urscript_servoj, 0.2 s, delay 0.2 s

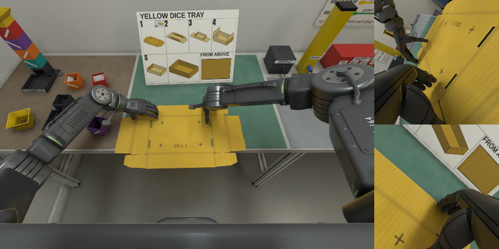R joints 80 22 -118 83 45 -50 88, 568 -81 820, -10 0 -100, 100 0 -10, 81, tips 12 -11 103, 17 89 104, 4 86 105, -10 90 102, -24 88 86. L joints 35 36 -43 73 91 -59 -87, 548 175 819, 25 -12 -96, 0 99 -13, 81, tips 15 11 103, 18 -89 104, 4 -89 106, -11 -90 102, -24 -88 86. Torso joints 769. Base. Head 0 57. Camera 123 0 1425, 54 0 -84, 0 -100 0
servoj([1.3973, 0.3894, -2.0592, 1.4510, 0.7895, -0.8699, 1.5396]) # right
rq_move(0) # right
set_thumb([0.012, -0.011, 0.103]) # right
set_index([0.017, 0.089, 0.104]) # right
set_middle([0.004, 0.086, 0.105]) # right
set_ring([-0.010, 0.090, 0.102]) # right
set_little([-0.024, 0.088, 0.086]) # right
servoj([0.6119, 0.6349, -0.7513, 1.2821, 1.5801, -1.0352, -1.5198]) # left
rq_move(0) # left
set_thumb([0.015, 0.011, 0.103]) # left
set_index([0.018, -0.089, 0.104]) # left
set_middle([0.004, -0.089, 0.106]) # left
set_ring([-0.011, -0.090, 0.102]) # left
set_little([-0.024, -0.088, 0.086]) # left
set_torso([0.769])
set_base([0.000, 0.000, 0.0000])
set_head([-0.0009, 1.0013])

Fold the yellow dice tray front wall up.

servoj([1.3948, 0.3883, -2.0605, 1.4452, 0.8012, -0.8657, 1.5308]) # right
set_thumb([0.012, -0.010, 0.104]) # right
set_index([0.017, 0.090, 0.104]) # right
set_middle([0.003, 0.093, 0.105]) # right
set_ring([-0.011, 0.090, 0.102]) # right
servoj([0.6078, 0.6321, -0.7464, 1.2722, 1.5920, -1.0360, -1.5385]) # left
set_thumb([0.011, 0.011, 0.103]) # left
set_middle([0.004, -0.089, 0.105]) # left
set_head([0.0005, 1.0009])
